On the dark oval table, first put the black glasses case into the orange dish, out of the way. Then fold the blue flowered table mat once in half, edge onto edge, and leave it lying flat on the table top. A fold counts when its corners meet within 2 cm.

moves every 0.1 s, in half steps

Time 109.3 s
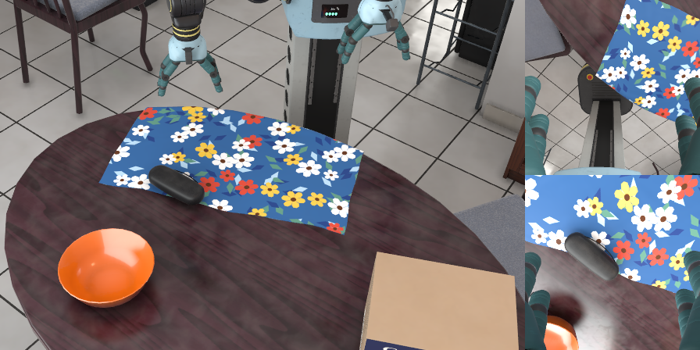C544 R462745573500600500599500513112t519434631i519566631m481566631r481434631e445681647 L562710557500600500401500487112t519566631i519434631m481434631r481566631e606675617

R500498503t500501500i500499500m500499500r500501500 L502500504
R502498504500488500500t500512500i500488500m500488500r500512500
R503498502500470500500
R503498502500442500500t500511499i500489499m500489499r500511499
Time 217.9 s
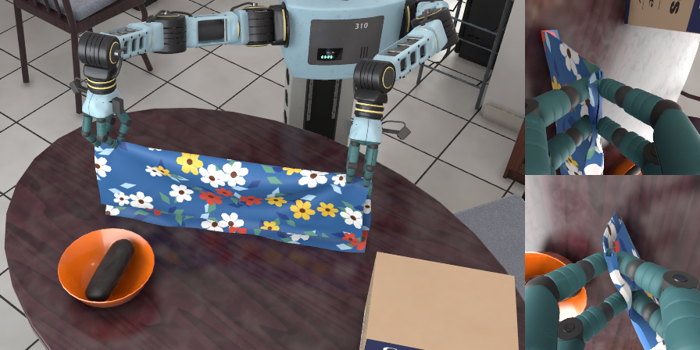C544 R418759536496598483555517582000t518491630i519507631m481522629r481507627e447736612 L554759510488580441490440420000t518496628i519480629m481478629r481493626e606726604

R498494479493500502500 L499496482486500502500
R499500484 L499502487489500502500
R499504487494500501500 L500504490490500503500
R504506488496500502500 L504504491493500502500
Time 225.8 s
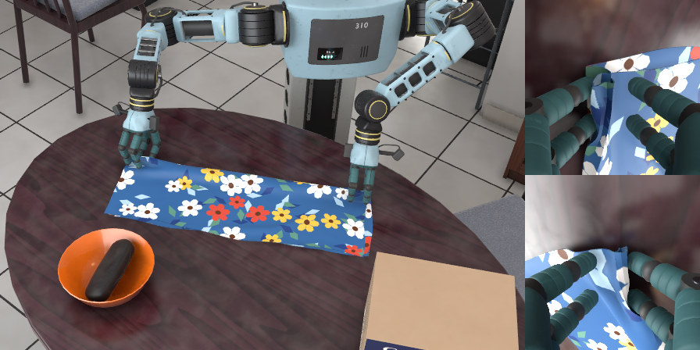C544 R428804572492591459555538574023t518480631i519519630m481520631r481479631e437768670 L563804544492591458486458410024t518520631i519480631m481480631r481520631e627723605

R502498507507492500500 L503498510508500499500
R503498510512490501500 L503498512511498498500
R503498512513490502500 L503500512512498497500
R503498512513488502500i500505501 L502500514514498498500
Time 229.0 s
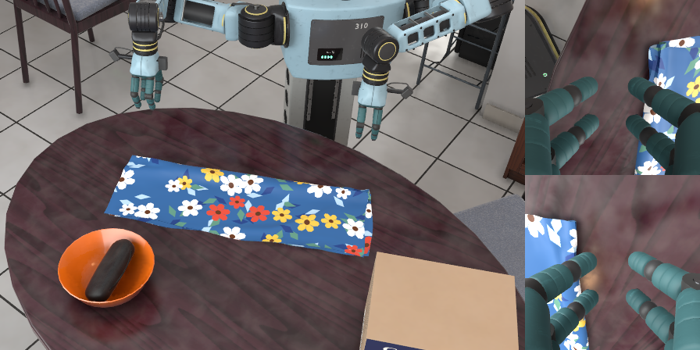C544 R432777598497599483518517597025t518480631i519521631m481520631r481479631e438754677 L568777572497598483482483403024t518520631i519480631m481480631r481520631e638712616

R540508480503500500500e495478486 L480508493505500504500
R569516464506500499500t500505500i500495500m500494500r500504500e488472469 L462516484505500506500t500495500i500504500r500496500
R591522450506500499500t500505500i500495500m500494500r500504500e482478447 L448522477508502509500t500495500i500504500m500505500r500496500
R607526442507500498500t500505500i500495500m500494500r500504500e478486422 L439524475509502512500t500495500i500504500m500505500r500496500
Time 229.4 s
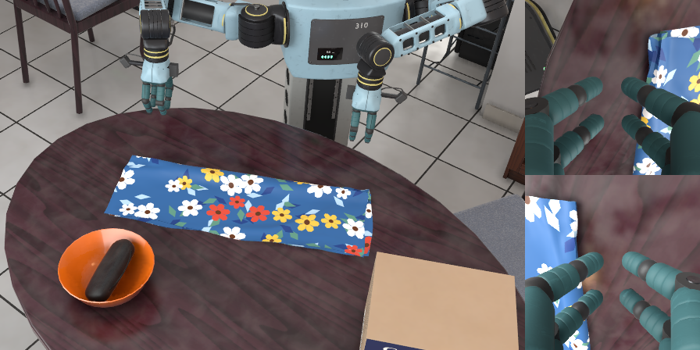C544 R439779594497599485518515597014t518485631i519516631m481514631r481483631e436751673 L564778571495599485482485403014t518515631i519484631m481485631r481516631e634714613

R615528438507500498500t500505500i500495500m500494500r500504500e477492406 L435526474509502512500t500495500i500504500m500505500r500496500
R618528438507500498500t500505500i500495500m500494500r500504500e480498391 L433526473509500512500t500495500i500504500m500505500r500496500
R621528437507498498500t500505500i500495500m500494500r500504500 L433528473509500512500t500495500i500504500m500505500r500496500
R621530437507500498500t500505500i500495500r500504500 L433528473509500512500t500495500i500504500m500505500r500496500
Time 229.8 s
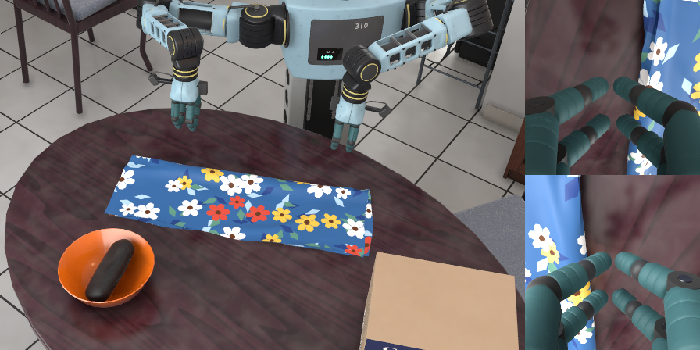C544 R460784583497599490518510598000t518492631i519509631m481506631r481489631e433750656 L552783566489599492483490402002t518507631i519489631m481491631r481511631e625719607

R622530436508500496500i500495500r500504500 L432528475508502513500i500504500m500505500r500496500
R622530436508500496500r500504501 L432528475508502513500i500504500m500503500r500496500
R622528436507500498500r500505500 L433528473508502513500i500505500r500496500
R621528437507500498500t500503499i500496499m500497499r500502499 L433528473509500512500t500496498i500505498m500505498r500495498
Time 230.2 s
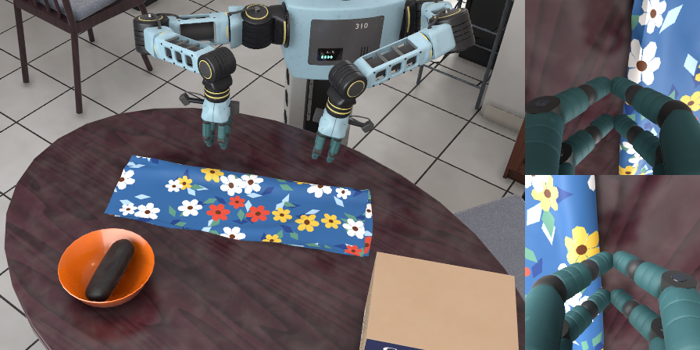C544 R480789572499600495518505598000t518494632i519507632m481505632r481492632e434752633 L540788561482598498482495402000t518505632i519492632m481494632r481508631e615727603

R621528437507500498500t500505498i500494497m500495497r500504497 L435528474509500512500t500495498i500505498m500506498
R609530443507500498500t500504498r500504498 L441530476509500512500i500505497m500507497r500495498
R590532452t500504498i500494497r500504498e549510412 L453530480507500510500
R564538463501500498500t500505498i500493497m500494498r500505498 L465536484504500508500
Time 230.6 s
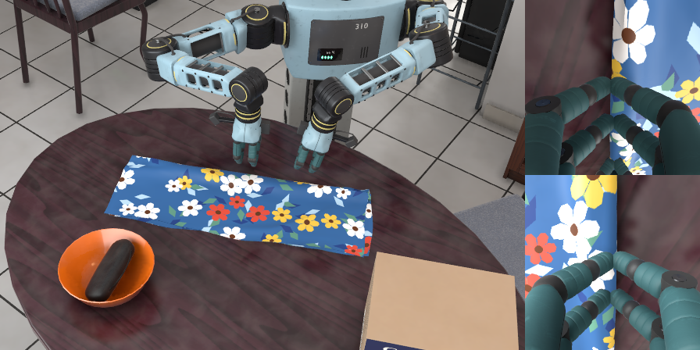C544 R497795562499600500518500598000t518495631i519507632m481505631r481492631e443756613 L530793557477597504482500402000t518504631i519492631m481495631r481508631e604735601

R542544474 L475544487r500495498
R523550482t500504498 L484550488t500497499i500505498m500505498
R512552487m500495497 L490552490r500496498
R507542490i500494497 L496544495t500497498
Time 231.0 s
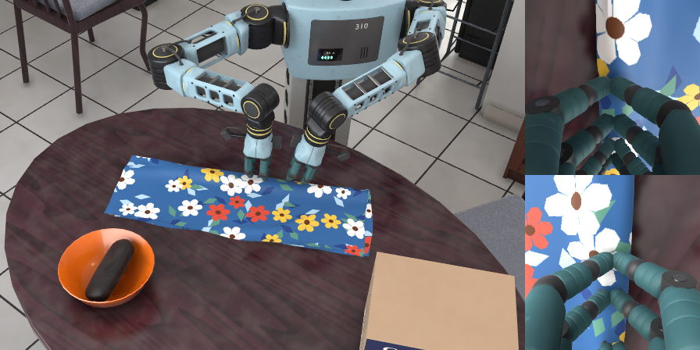C544 R503802558500600500518500598000t518495631i519507632m481504631r481492631e446758609 L527801554475597505482501402000t518504631i519492631m481495631r481508631e599742601

Rm500494497 Lt500496498
Rt500515492i500477487m500477487r500521488 L502510501t500485492i500521488m500521487r500479488
Rt500526483i500463472m500464472r500535474 Lt500475483i500536474m500536472r500464474
R500500503500500500500t500531477i500457461m500458461r500542463 Lt500470478i500542464m500541462r500459464
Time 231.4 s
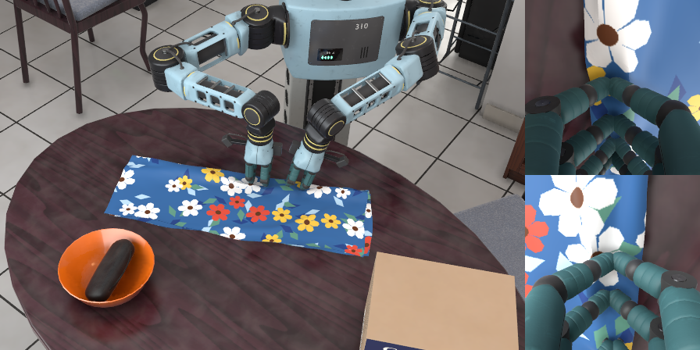C544 R503806558500600500518500598000t518497630i519506631m481502630r481493630e447759608 L526804554475597505482500402000t518502630i519493631m481497630r481506630e598744601

Rr500541464
Lt500472479
Rt500529479m500460462
R490498503 L506500502
R471498506 L516500499500500497500
R447498511 L527500497499500494500
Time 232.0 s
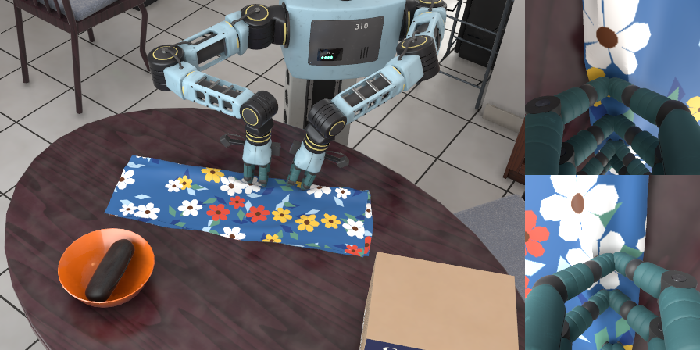C544 R501806558500600500518500598000t518497630i519506631m481502630r481493630e446759610 L527805553475597505482500402000t518502630i519493631m481497630r481506630e599743601

R428498517 L538498496498500493500
R414498519 L544498495498500493500
R409498520 L549500494499500492500
R403498521t501529479 L549500494499500492500
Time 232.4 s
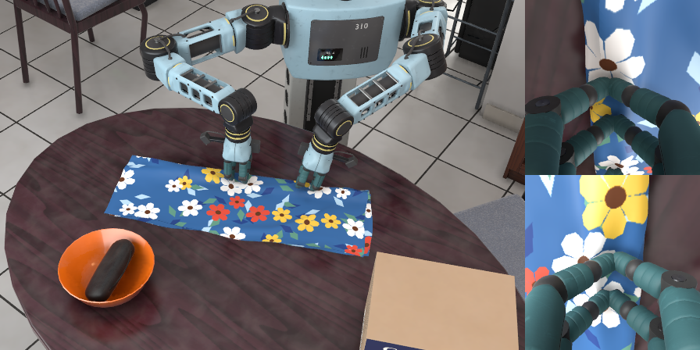C544 R488806560501600500518500598000t518497630i519506631m481502630r481493630e440757619 L533805552479598504482500402000t518502630i519493631m481497630r481506630e603742600

R403498521 L549500494499500492500
R403498521 L549500494499500492500
R403498521 L549500494498500489500
R403498521 L550500492498500489500
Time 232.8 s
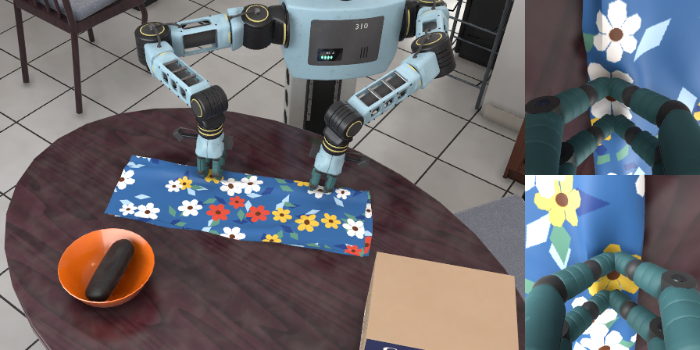C544 R474806563501600500518500598000t519497630i519506631m481502630r481493630e435755630 L540805551483599503482500402000t518502630i519493631m481497630r481506630e608740599

R402498522 L549500494498500489500e514486501
R403498523 L549500494500500490500
R405498522 L549500494498500489500
R405498522 L549500494498500489500
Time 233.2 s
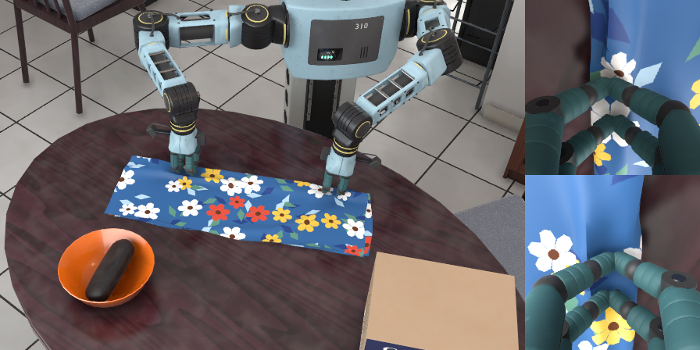C544 R458806566501600500518500598000t519497630i519506631m481502630r481493630e433752640 L548805550489599502482500402000t518502630i519493631m481497630r481506630e611738599

R403498523 L549500494497500490500
R403498523 L549500494497500490500
R403498523 L548500493497500490500
R409498523 L545500493500500490500
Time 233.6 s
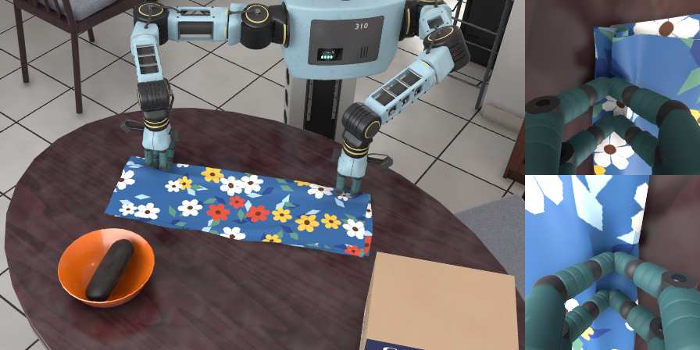C544 R440806570501600500518500598000t519497630i519506631m481502630r481493630e432750646 L557805548495600500482499402000t518502630i519493631m481497630r481506630e615736600

R416498520e499500519 L542500494500500490500
R435498517e499504512 L534500498
R463498510 L520500500
hold
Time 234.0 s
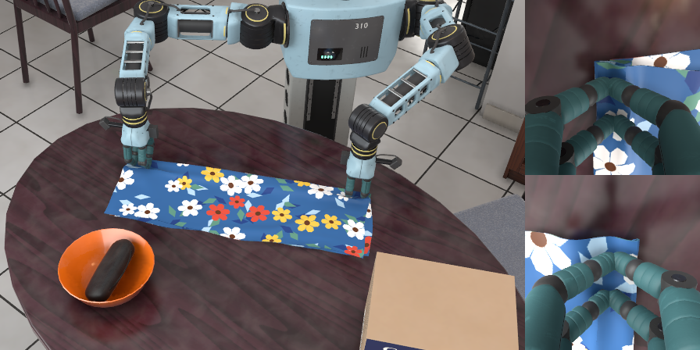C544 R428806572501600500518500598000t519497630i519506631m481502630r481493630e432750649 L563806547500600500482500402000t518502630i519493631m481497630r481506630e617735600

hold
hold
L503498502498500499500
hold
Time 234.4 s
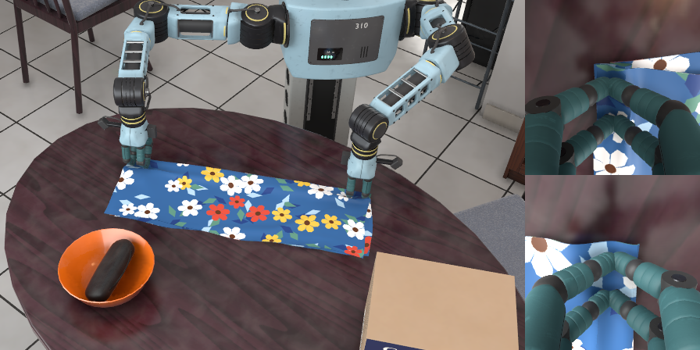C544 R427806573500600500518500598000t519497630i519506631m481502630r481493630e432750649 L563806547500600500482500402000t518502630i519493631m481497630r481506630e617735600

hold
hold
R500474503i500458462m500460463r500541465 L500474503i500541465m500539464r500460466
R501448506t500519487i500468476m500471477r500531478 L504448505t500482487i500531477m500529477r500470478
R499422522t500498498i500494494m500497495r500506495 L513424519t500504498i500507495m500503495r500495495
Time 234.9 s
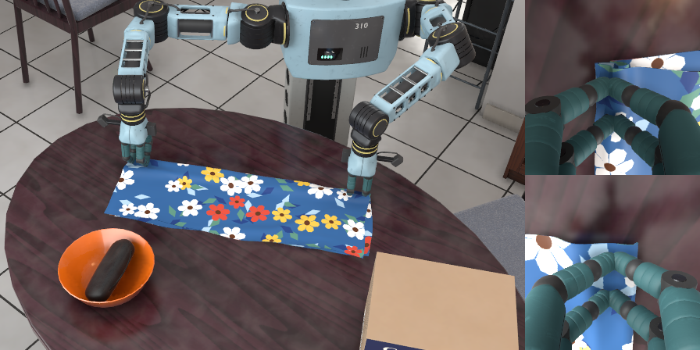C544 R427803573500600500518500598000t519497630i519506631m481502630r481493630e432750649 L563802547500600500482500402000t518502630i519493631m481497630r481506630e617734600

R498410540t500482501i500514500m500518501r500487501 L524412538t500519501i500487500m500483500r500514500
R495408558t500482502i500517501m500520501r500484501 L534408555t500519502i500483501m500481501r500517501
R495410568t500486502i500516502 L539410566r500515502
R493420567 L537420564
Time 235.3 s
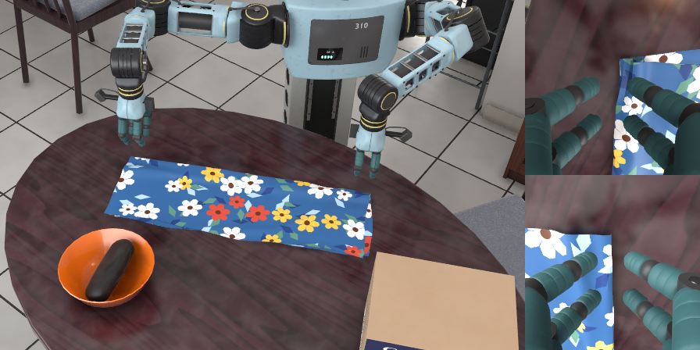C544 R426788580500600499518501598024t519479631i519519631m481519631r481480631e433749655 L568788554500600499482499402025t518521631i519480631m481481631r481520631e626724604

R493432560 L533432556
R496456539e505486524 L524456538
R498476523 Le511486513
hold
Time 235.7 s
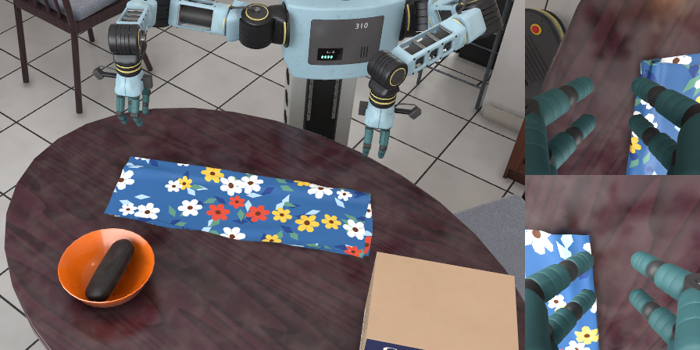C544 R426780588500600500518500598029t519477631i519523631m481523631r481477631e433747661 L572779561500600499482499402030t518523631i519477631m481477631r481523631e632719609

hold
L500498503
hold
hold
